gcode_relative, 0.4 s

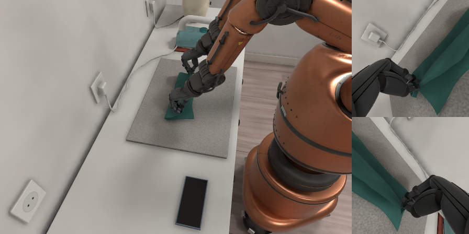R 562 -100 59, 1 1 -100, 100 0 1, 0, tips 12 29 103, 18 36 103, 3 36 104, -11 38 102. L 558 101 58, -1 1 -100, -100 0 1, 0, tips 12 -32 105, 18 -38 104, 4 -38 105, -11 -38 102. Camera 415 685 730, 17 -61 -77, -97 -22 -3

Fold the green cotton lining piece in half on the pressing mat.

T1 G91 G1 X1.3 Y-4.4 Z-2.9 A0.0 B0.0 C1.0 S0.0
T2 G91 G1 X-9.6 Y-3.8 Z-1.9 A0.0 B0.0 C0.7 S0.0
